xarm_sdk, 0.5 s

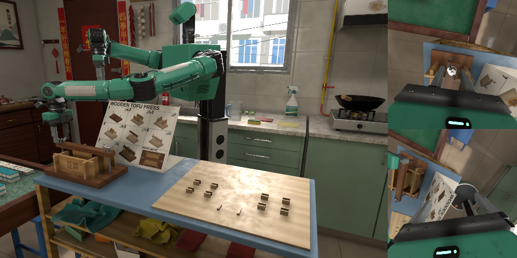R 537 -60 371, 0 -1 -100, -34 -94 0, 110. L 760 99 141, 0 0 -100, -84 -55 0, 39. Base. Camera 825 1280 476, -51 -82 -27, -85 53 0
right.set_servo_cartesian([536.6, -60.2, 371.2, 179.8, -0.2, -20.2])
right.set_gripper_position(850)
left.set_servo_cartesian([760.0, 99.5, 141.3, -179.9, -0.1, -56.9])
left.set_gripper_position(304)
base.move(0.0, 0.0, 0.0)

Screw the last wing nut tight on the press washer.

right.set_servo_cartesian([536.7, -60.2, 371.2, 179.7, -0.2, -20.2])
left.set_servo_cartesian([759.4, 99.9, 153.0, -180.0, -0.1, -57.0])
left.set_gripper_position(399)
